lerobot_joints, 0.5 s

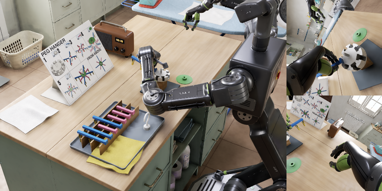R joints 84 81 -69 101 -84 64 -163, 486 -379 221, 0 26 -97, 99 12 3, 15, tips 15 31 125, 24 62 125, 6 62 125, -10 41 66, -21 39 59. L joints 70 23 -66 86 84 -53 -43, 548 -43 128, 33 -19 -92, 2 98 -19, 7, tips 14 -35 124, 23 -56 125, 6 -57 124, -10 -43 55, -22 -42 51. Torso joints 430. Base. Camera -228 1393 1162, 40 -69 -60, -87 -50 0
{"right_j1.pos": 84.1, "right_j2.pos": 81.1, "right_j3.pos": -69.3, "right_j4.pos": 100.5, "right_j5.pos": -84.1, "right_j6.pos": 63.6, "right_j7.pos": -163.2, "right_grip.pos": 16, "right_thumb_x.pos": 15.0, "right_thumb_y.pos": 31.4, "right_thumb_z.pos": 124.6, "right_index_x.pos": 23.7, "right_index_y.pos": 61.7, "right_index_z.pos": 125.4, "right_middle_x.pos": 6.2, "right_middle_y.pos": 62.0, "right_middle_z.pos": 125.0, "right_ring_x.pos": -9.5, "right_ring_y.pos": 40.6, "right_ring_z.pos": 66.0, "right_little_x.pos": -21.4, "right_little_y.pos": 39.0, "right_little_z.pos": 59.4, "left_j1.pos": 69.7, "left_j2.pos": 23.3, "left_j3.pos": -66.2, "left_j4.pos": 86.0, "left_j5.pos": 84.3, "left_j6.pos": -53.3, "left_j7.pos": -43.1, "left_grip.pos": 7, "left_thumb_x.pos": 14.1, "left_thumb_y.pos": -34.7, "left_thumb_z.pos": 123.9, "left_index_x.pos": 23.1, "left_index_y.pos": -56.1, "left_index_z.pos": 125.0, "left_middle_x.pos": 5.8, "left_middle_y.pos": -56.9, "left_middle_z.pos": 124.5, "left_ring_x.pos": -10.0, "left_ring_y.pos": -43.3, "left_ring_z.pos": 55.5, "left_little_x.pos": -21.9, "left_little_y.pos": -42.0, "left_little_z.pos": 50.6, "t1.pos": 430.1, "forward.pos": 0.0, "left.pos": 0.0, "turn_left.pos": 0.0}

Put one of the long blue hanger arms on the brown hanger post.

{"right_j1.pos": 84.1, "right_j2.pos": 81.1, "right_j3.pos": -69.3, "right_j4.pos": 100.5, "right_j5.pos": -84.1, "right_j6.pos": 63.6, "right_j7.pos": -163.2, "right_grip.pos": 16, "right_thumb_x.pos": 15.0, "right_thumb_y.pos": 31.4, "right_thumb_z.pos": 124.6, "right_index_x.pos": 23.7, "right_index_y.pos": 61.9, "right_index_z.pos": 125.4, "right_middle_x.pos": 6.2, "right_middle_y.pos": 62.2, "right_middle_z.pos": 125.1, "right_ring_x.pos": -9.5, "right_ring_y.pos": 40.7, "right_ring_z.pos": 66.2, "right_little_x.pos": -21.3, "right_little_y.pos": 39.0, "right_little_z.pos": 59.1, "left_j1.pos": 73.9, "left_j2.pos": 17.7, "left_j3.pos": -68.1, "left_j4.pos": 76.4, "left_j5.pos": 87.7, "left_j6.pos": -62.2, "left_j7.pos": -41.3, "left_grip.pos": 0, "left_thumb_x.pos": 15.1, "left_thumb_y.pos": -52.8, "left_thumb_z.pos": 117.6, "left_index_x.pos": 21.5, "left_index_y.pos": -47.0, "left_index_z.pos": 121.4, "left_middle_x.pos": 5.5, "left_middle_y.pos": -48.1, "left_middle_z.pos": 120.0, "left_ring_x.pos": -10.2, "left_ring_y.pos": -43.6, "left_ring_z.pos": 55.3, "left_little_x.pos": -21.3, "left_little_y.pos": -41.5, "left_little_z.pos": 51.0, "t1.pos": 430.1, "forward.pos": 0.0, "left.pos": 0.1, "turn_left.pos": 0.0}
